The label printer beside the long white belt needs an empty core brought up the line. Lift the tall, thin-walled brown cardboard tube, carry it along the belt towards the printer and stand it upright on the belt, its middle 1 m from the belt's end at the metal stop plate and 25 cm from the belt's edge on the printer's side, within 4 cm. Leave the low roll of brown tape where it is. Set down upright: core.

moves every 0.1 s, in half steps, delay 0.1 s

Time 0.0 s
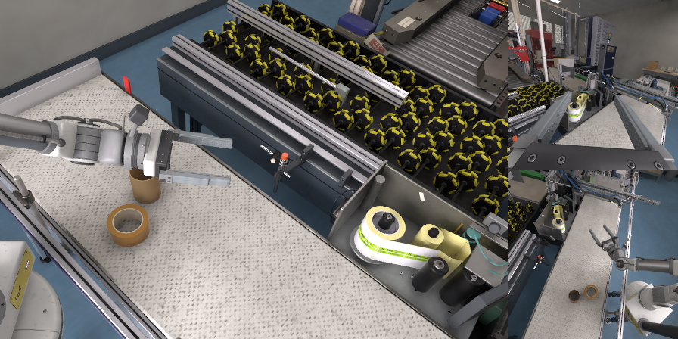C550 R506641367600508500500500400080e388587323

hold
R493508505500500502500
R483520514500498504500
R467536525497496508500
R456550534497494510500
R448562541496492516500
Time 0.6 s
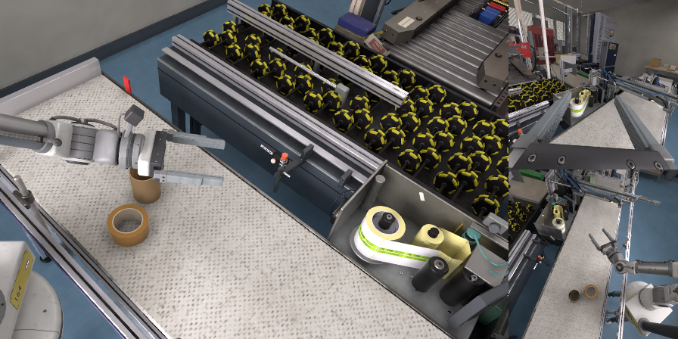C550 R501648371599513502503498400080e388587324

R439574550494490522500
R434578554493488525500
R432584556493486527500
R432584556493484529500
R432584556491484531500
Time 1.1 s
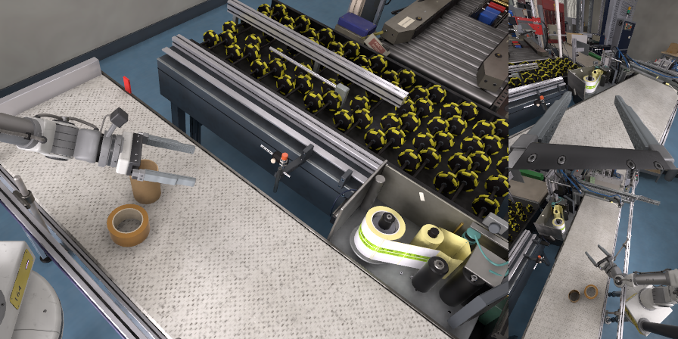C550 R485667384593534512514495401080e388588327

R432584556491484531500
R432584558493482531500
R434586556493482533500
R434584556491482533500
R434584558491484533500
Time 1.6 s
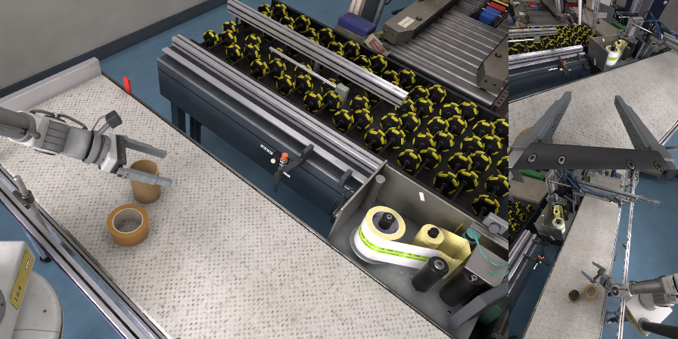C550 R468689399578559521530494405080e390589334

R434584558493484531500
R438586558493484529500
R440584556493486527500
R446580555493488525500
R455572550496490522500
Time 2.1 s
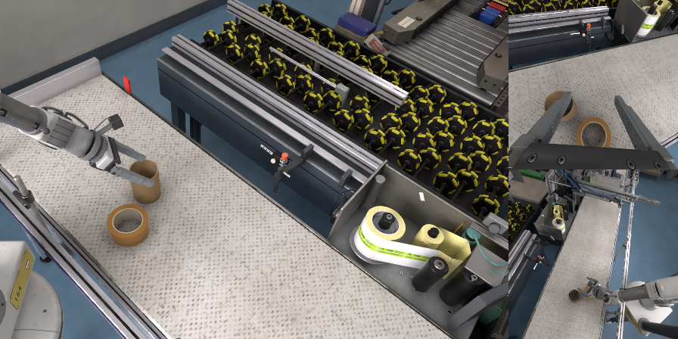C550 R453709413559577525542497409080e396593348

R466562543496492516500e515526556
R474554538497494512500
R483544530497494508500
R494534523499496506500
R498518516
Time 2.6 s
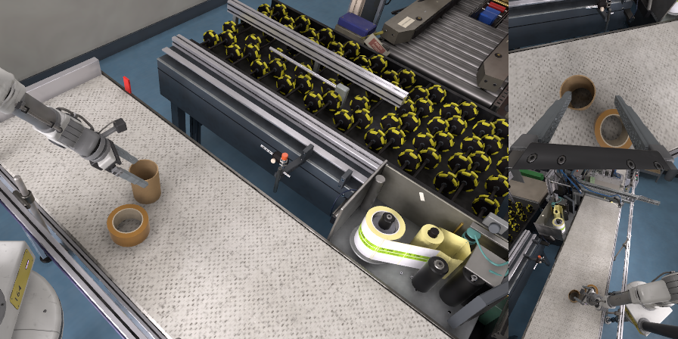C550 R447722422549583526547500412080e400599359

R499508506
hold
R500500500
hold
R502504498500500500460
R509518493
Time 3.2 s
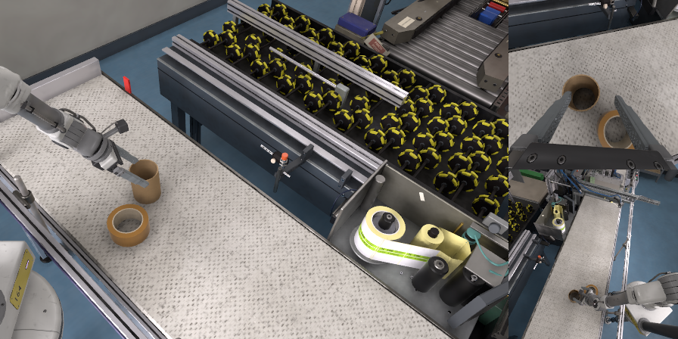C550 R447723423549583526548500412079e401600361

R515536489
R522546496
R526546505
R523540510
R517530510
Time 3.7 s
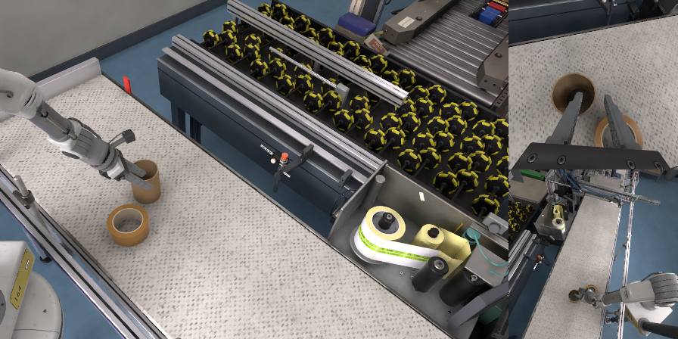C550 R452733422549583526547500412040e406606368

R509516507
hold
hold
R500498500500498502472
hold
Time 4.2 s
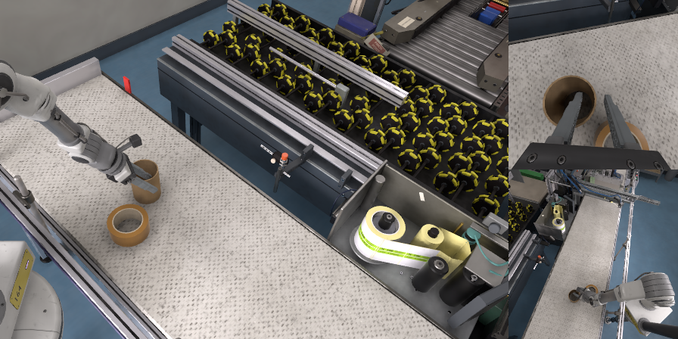C550 R453736424549583526548500412040e407608369

R500500498500500500500
hold
hold
hold
R500500500500500500497
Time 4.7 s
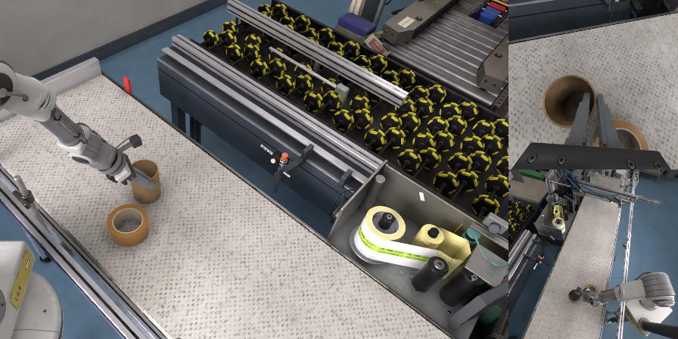C550 R453736423548583526548500412012e408607369

hold
R500500500500500500497
hold
R500496500
R500486502
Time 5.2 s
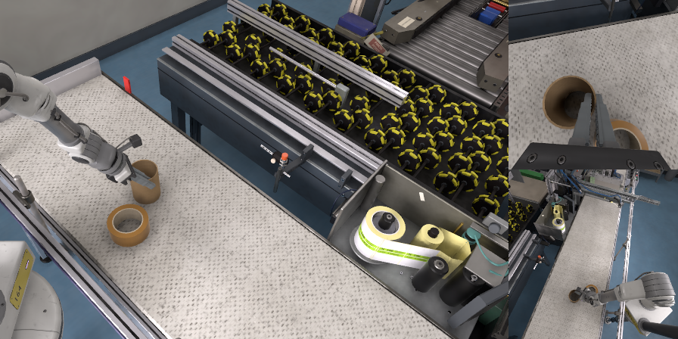C550 R453736423548583526548500412007e408607369

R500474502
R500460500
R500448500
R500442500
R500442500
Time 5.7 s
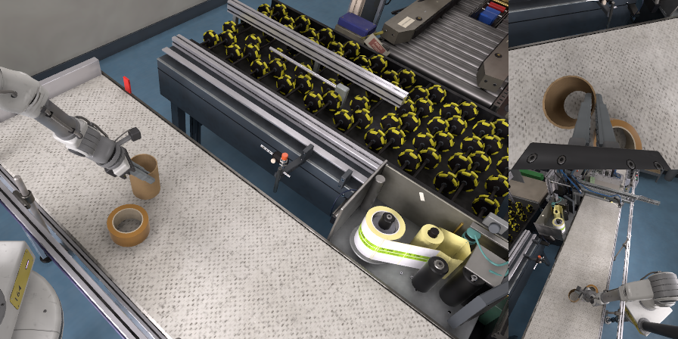C550 R453728423548583526548500412007e404603364

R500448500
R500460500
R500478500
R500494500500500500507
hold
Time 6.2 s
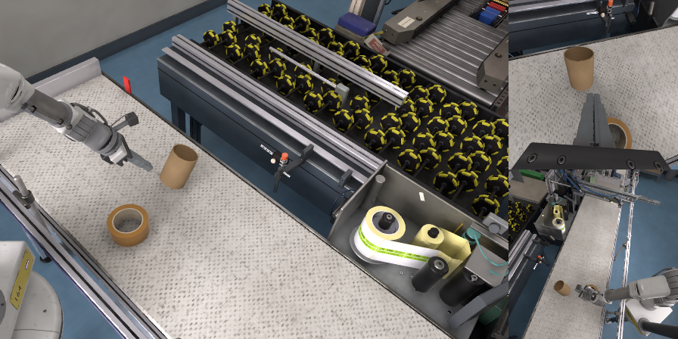C550 R453717424548583527548500412002e402598356

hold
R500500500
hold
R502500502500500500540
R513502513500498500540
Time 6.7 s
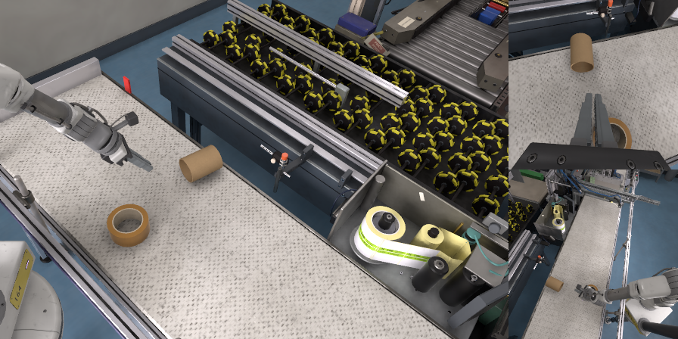C550 R453717424548583527548500412011e402598356

R527506527500498500540
R546514547500496500540
R558518562500492500536
R569522573500488500500
R577526578500486498500
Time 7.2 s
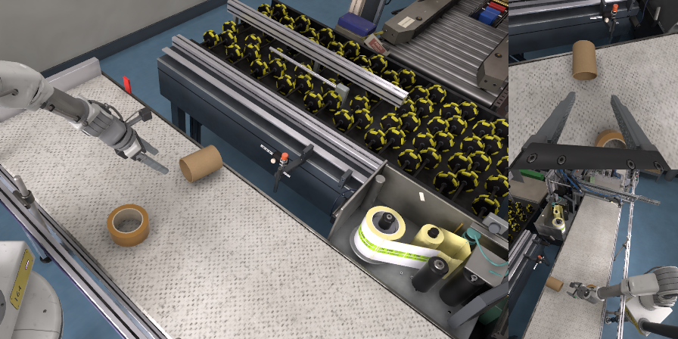C550 R463720434547584528552500414079e412605363

R575530578500486498500
R569532571502486498500
R559532558502490500500
R547532549502492500500
R533530535
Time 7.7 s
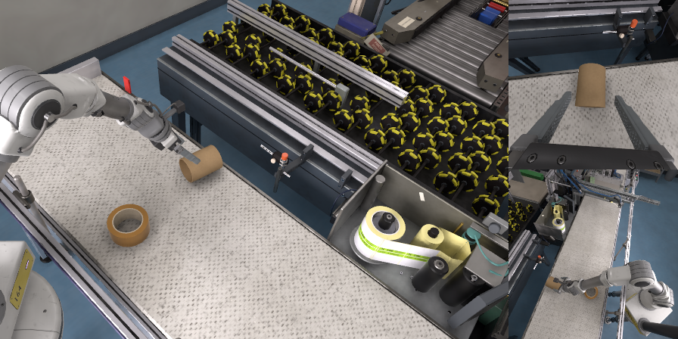C550 R480728451544583533560500420080e427620371

R522526522502496498500
R511516511
hold
R500500502
hold
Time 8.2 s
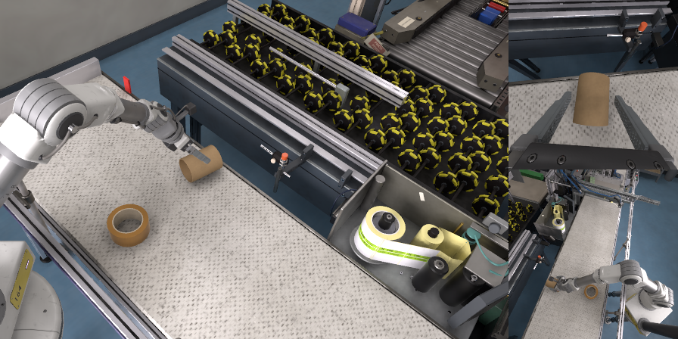C550 R484732455544583535562500421080e430624373

hold
R502512500
R506524501498500500500
R506534503
R504534502
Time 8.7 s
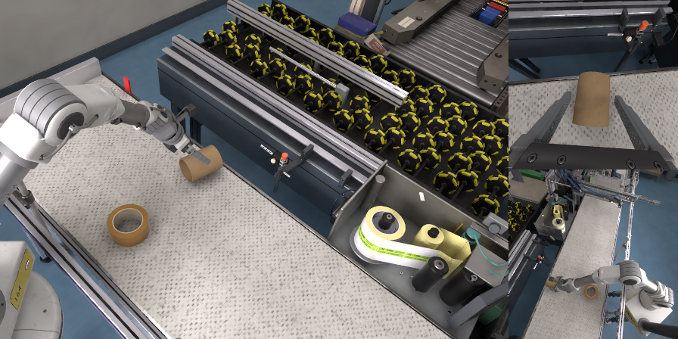C550 R485735455544583534562500421080e430627375

R502530502
R502528500
R500522500
R498520500
R500516500
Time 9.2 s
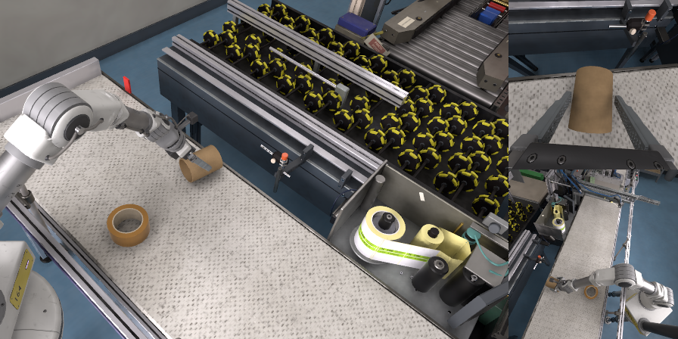C550 R485742455544583534562500421080e430630378

R500512500
R500504500
hold
hold
R500500500500500500497
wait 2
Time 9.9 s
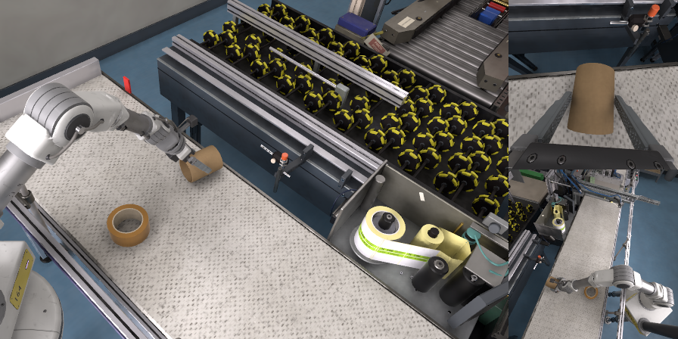C550 R485744455544583534562500421079e430631379

R500500500500500500497
hold
R500500500500500500497
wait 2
R501488494
R502478484500502500500
R505470466500512500500
R507474450500522500500
R508478440500530500500
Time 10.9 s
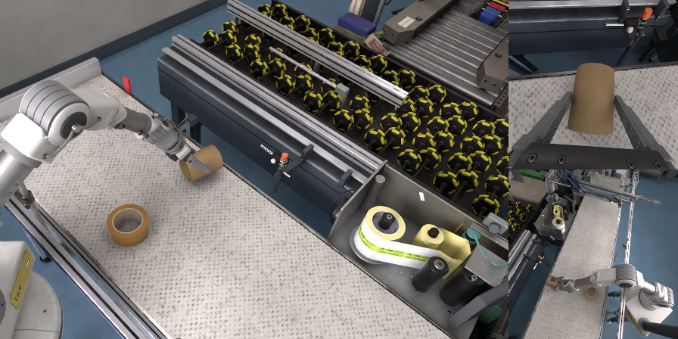C550 R486740451546583532558500418078e427626376

R506482434500536500500
R508490435500538500500
R508492437500540500500
R508496438500540500500
R506498440500540498500
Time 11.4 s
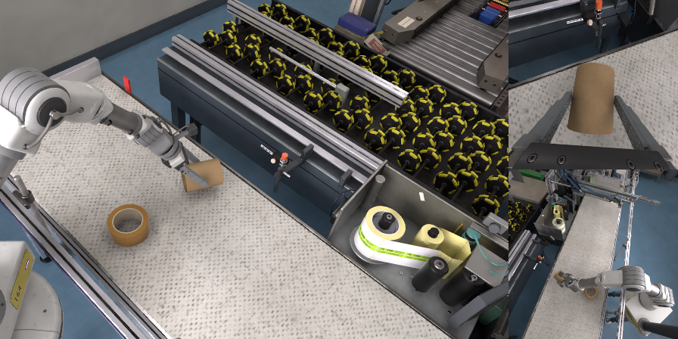C550 R488737435553583517530500404078e422621376

R506502438498540498500
R506504438498542500500
R506504438500540500500
R506508438500538500500
R504510440500532500500
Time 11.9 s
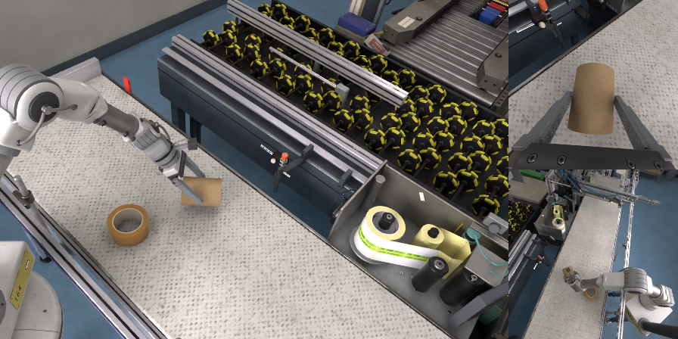C550 R489737421556583499498500400078e420620376

R506516442500528500500
R503520450500520500500
R502524460498514500500
R503524474
R501520488
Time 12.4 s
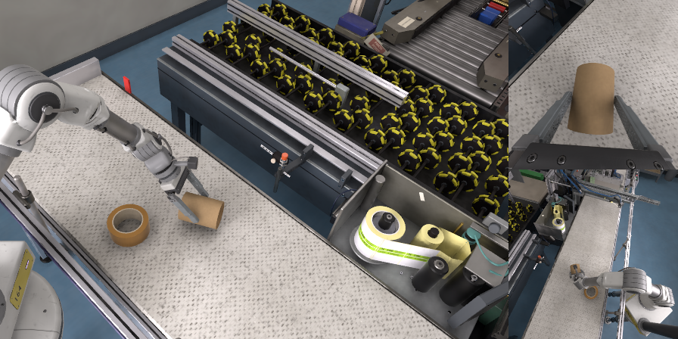C550 R490741408555583487477500403078e421621377

hold
R500504498
hold
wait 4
R500494500502500500500
R500486500502500502500
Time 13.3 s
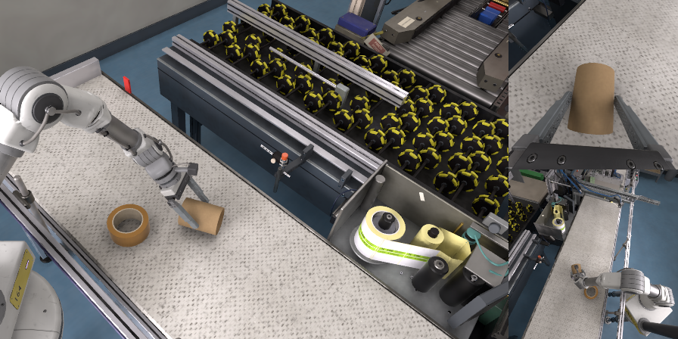C550 R490744406554583486476500403078e421622378

R500480500501500506500
R500476500503500514500
R500478500506500525500
R500480498507500533500
R500484500508500539500
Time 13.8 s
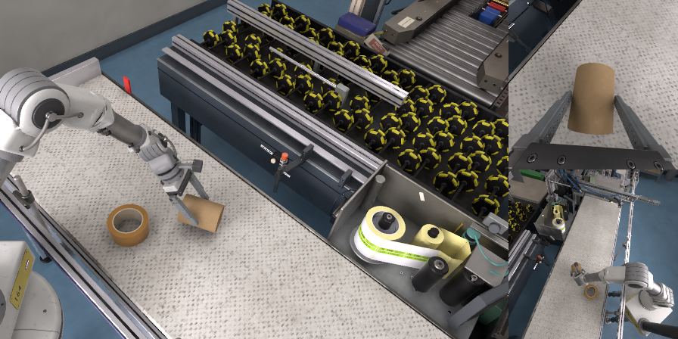C550 R490740406547588488476500403078e426619370

R500486502510500541500
R500490502510500541500
R500496500510500541500
R500500500510500541500
R500502500512500541500
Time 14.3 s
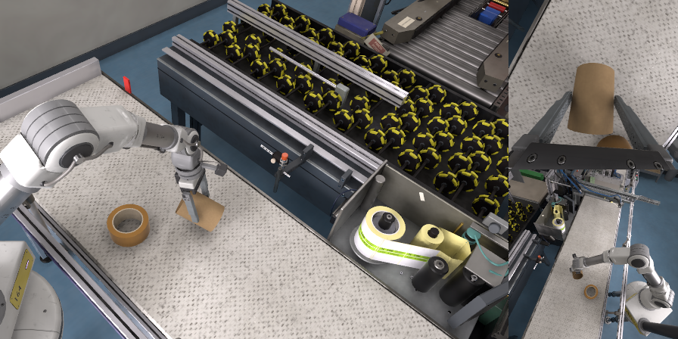C550 R490736406511599497476500403078e445623352

R498502502510500541500
R500500500510500541500
R500500500510500541500
R500500500510502541500
R498502500510502539500
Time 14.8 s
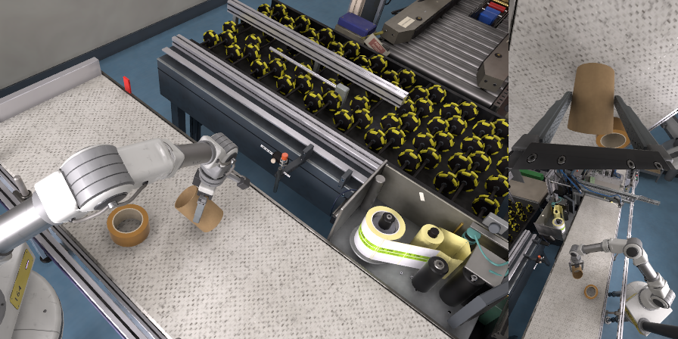C550 R490736406480598505476500403078e456633345

R500502500508500537500
R500500500507500531500
R500500502506500525500
R498500500505500515500
hold
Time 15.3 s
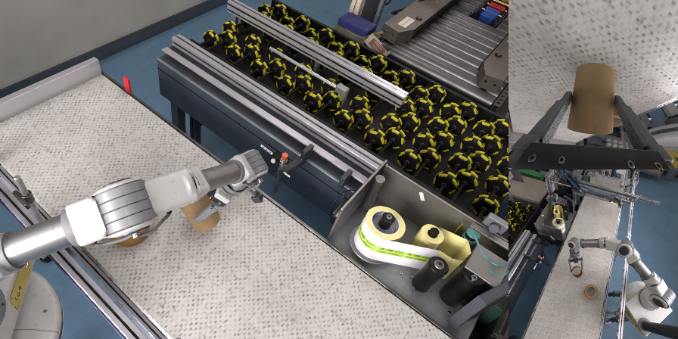C550 R490736406451586513476500403078e464651343

R500500500500500502500
hold
hold
hold
R507494491497502494494
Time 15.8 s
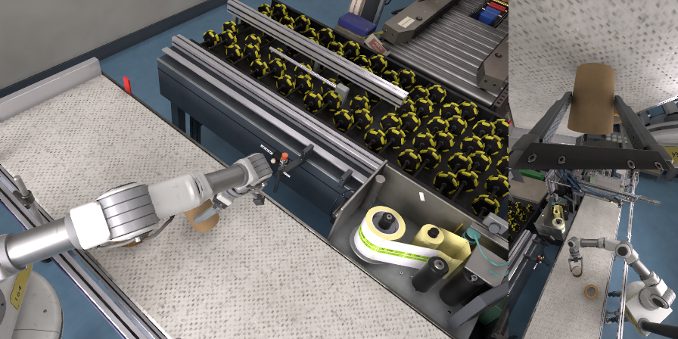C550 R490737406450585513476500403078e464652343

R516488479495502487500
R525484466494504479500
R528488463491504473500
R528488461489504469500
R528492463489504469500
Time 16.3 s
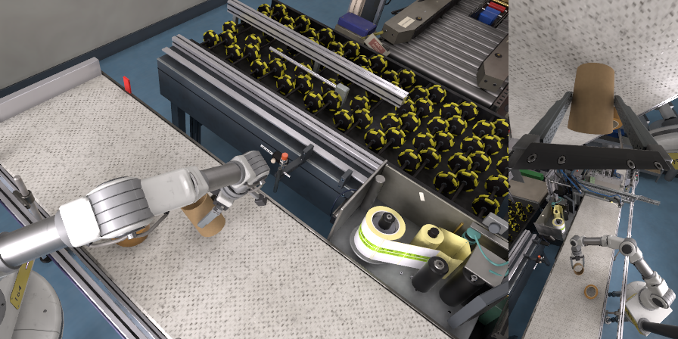C550 R495734400464593509473499404077e460639339

R528496463489506467500
R525496466487506467500
R525498466487506467500
R525500466487506467500
R523502468487506467500
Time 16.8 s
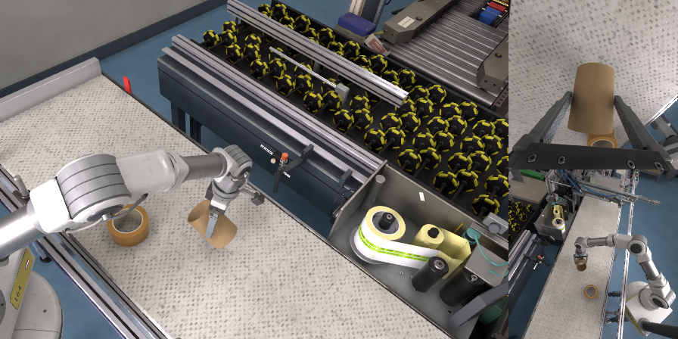C550 R501733391489599501468497405077e454629339

R523502470487506465500
R523504468489506467500
R523504468489506467500
R525506466487506467500
R525508466487504467500
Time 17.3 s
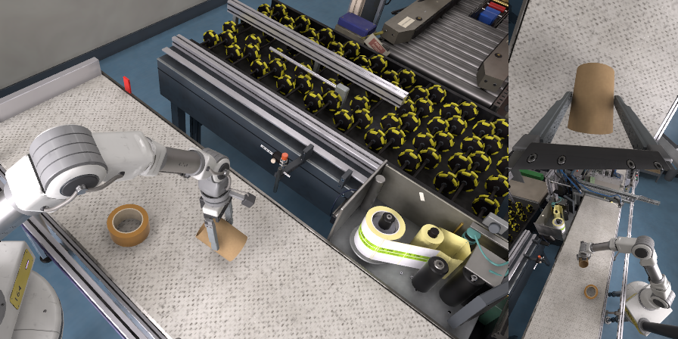C550 R507734383517598491462498407077e446619344

R526510464487504467500
R526512464489506467500
R525516466489506471500
R525520466490504475500
R521524472492502481500e483522553
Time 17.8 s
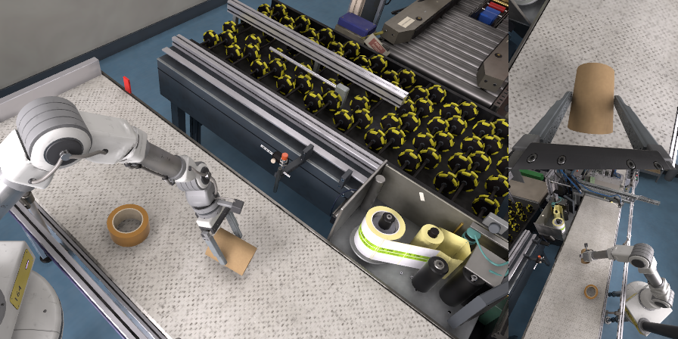C550 R513738374544587478457499410077e437619358

R516528476495502487500e490524545
R512526485e497522530
R507520491e505516515
R502510498500500498500e503508506
R500504500
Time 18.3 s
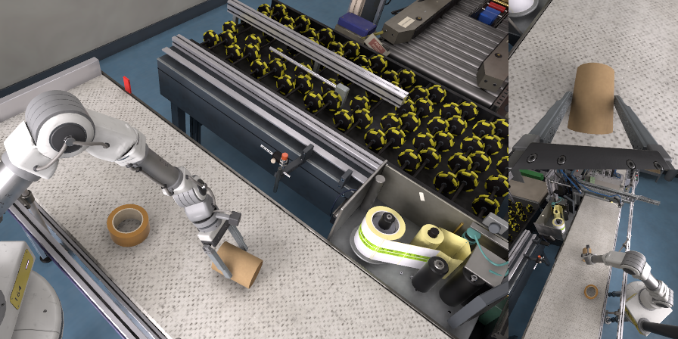C550 R517744369550583475456500410077e437623364

hold
hold
hold
R500498500500500500514
hold
R500500500
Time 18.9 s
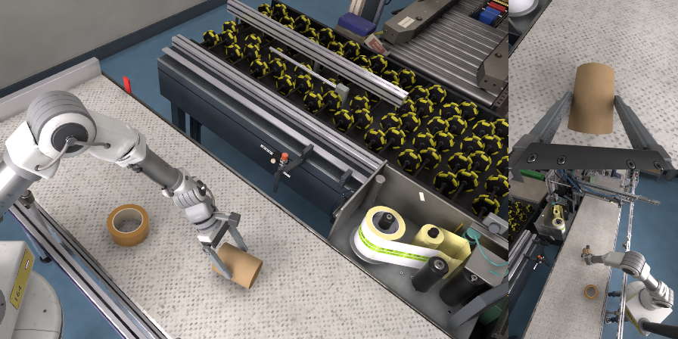C550 R517744369551583475456500410080e437623365

hold
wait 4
R500492500502500502500
R500484500503500506500
R500480498506500517500
R500480498512500525500
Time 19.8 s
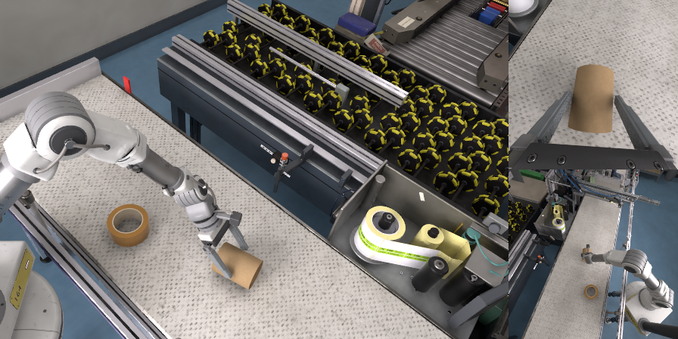C550 R516742369547585477456500410080e439621359

R500482498515500534500
R500486500517500536500
R500490502518500538500
R500494500520500538500
R500498500520500540500
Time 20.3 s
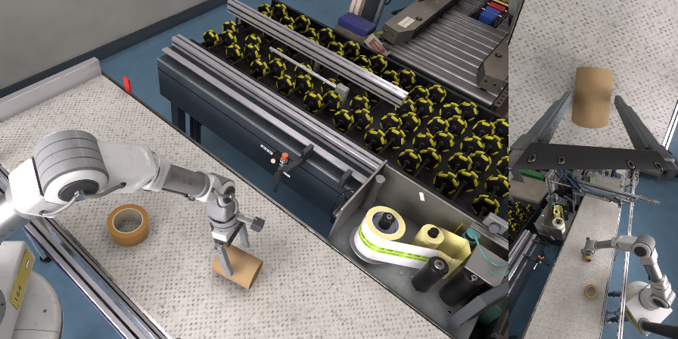C550 R517738369519598491456500410080e450622337

R500500500518500540500
R498502502518500538500
R498502502518500538500
R500502498518500538500
R500502500518500538500
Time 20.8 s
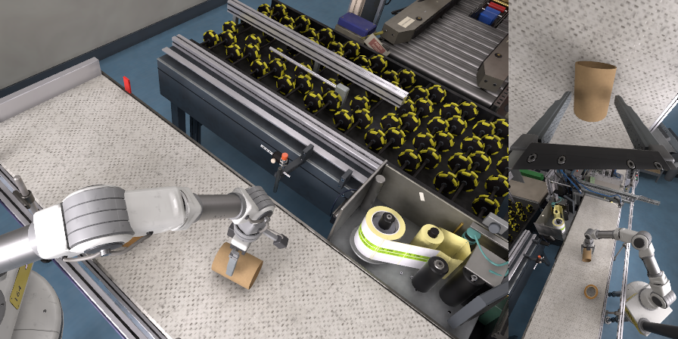C550 R517738369486599507456500410080e461636325

R500500500519500536500
R500500500517500536500
R500500500513500531500
R500502500510500523500
R500502502507500513500
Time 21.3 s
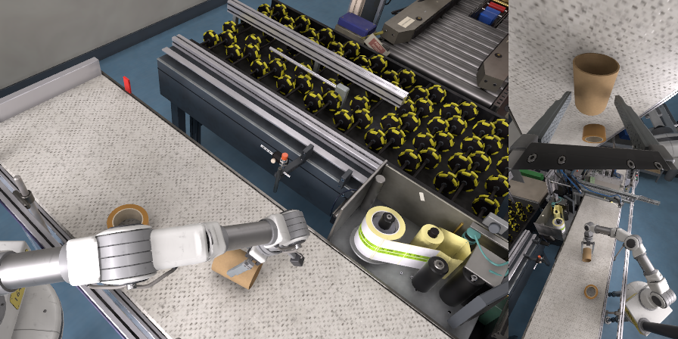C550 R517738369461590519456500410080e468651323

R500500500
hold
hold
hold
R500512500
R500524500498502500500
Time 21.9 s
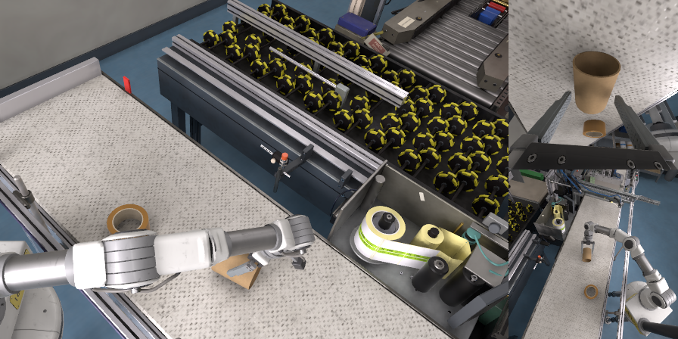C550 R517738369458588521456500410080e469656324

R500530502
R500524502
R500518500
R500512498
hold
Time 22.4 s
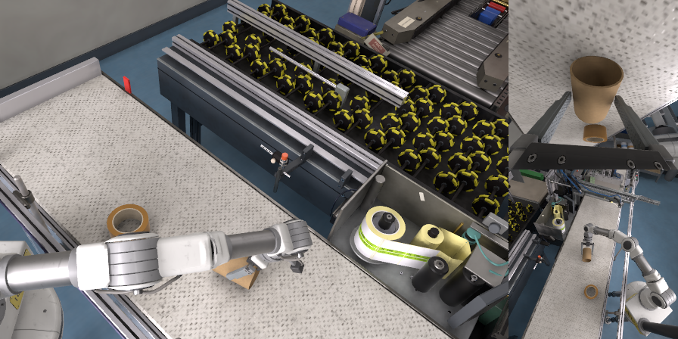C550 R517743369458588520456499410080e470659324

R500502500
R500502500500500500490
R500502500500500500490
R500500500500500500490
R500500500500500500494
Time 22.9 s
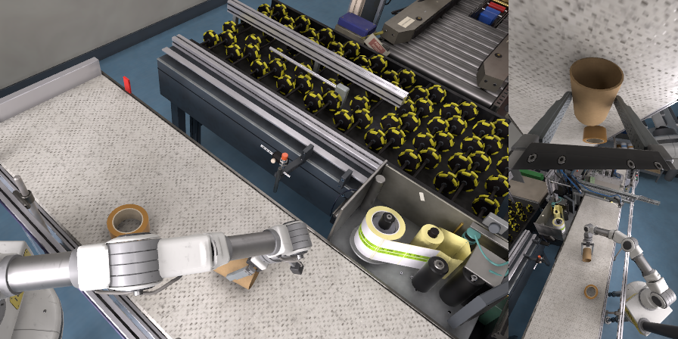C550 R517744369458588520456500410077e470659324

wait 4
R500494500
R500486500500500498500
R502478500497502492500
R504476498493502485500
R504478496488502477500
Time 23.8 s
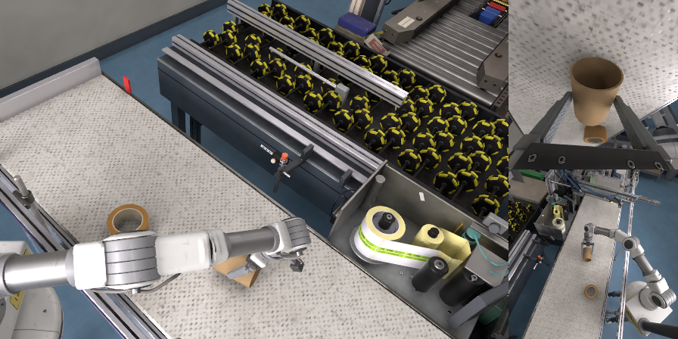C550 R517741369463591519455500411076e468653323

R505480494483502472500
R507480495481502468500
R508482497479502466500
R509486493479504464500
R509488495479504464500
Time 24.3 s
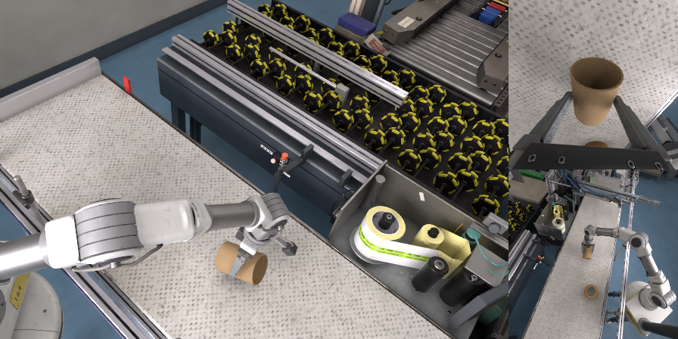C550 R519736368489599504452498412076e460634326

R509490495479504464500
R508492497479502464500
R507492495477502464500
R509494493477504466500
R509498495477504466500
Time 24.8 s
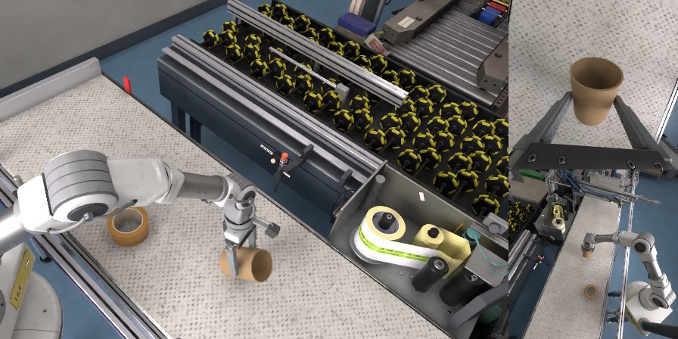C550 R521735366520597485449497414076e450623338

R509500495479504464500
R509502495479502464500
R509502495479502464500
R509506495479504466500
R511506495479504464500
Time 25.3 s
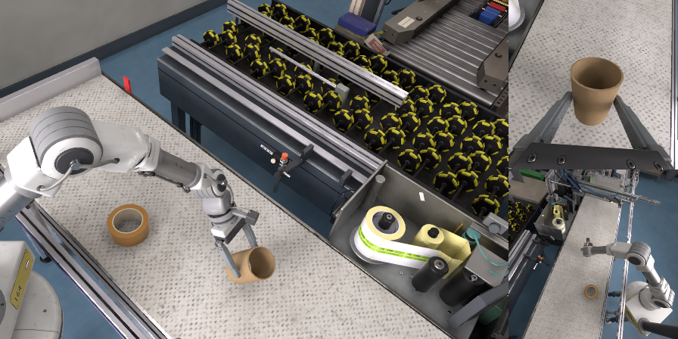C550 R523736365546583468446498416076e441622357

R511508495477504464500
R509510493477504464500
R511514493479504464500
R511516495481502468500
R508520497485502472500
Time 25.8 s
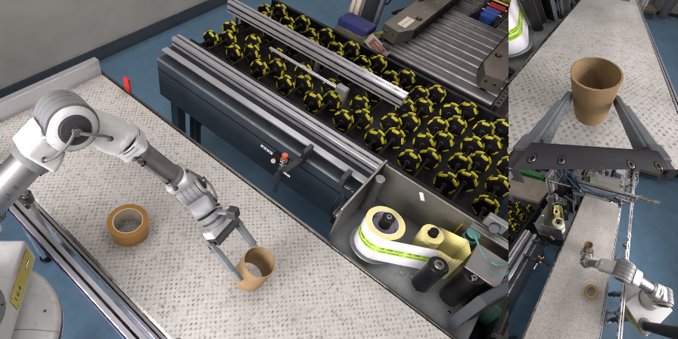C550 R525739363566559453443499418076e433634378

R506520499488502479500
R504518498491502485500
R502516498495500491500
hold
hold
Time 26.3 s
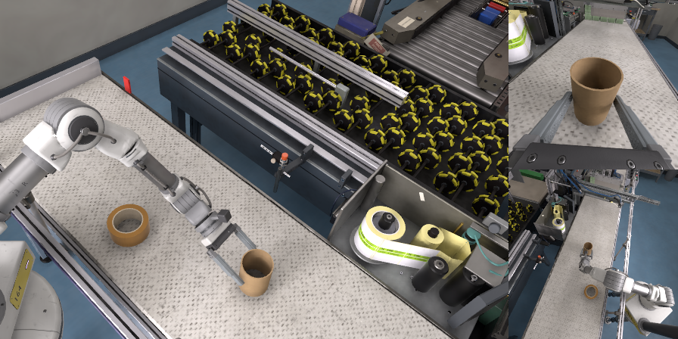C550 R526743363572547449442500418076e431644385

R500500500
hold
hold
R500500500500500500514
hold
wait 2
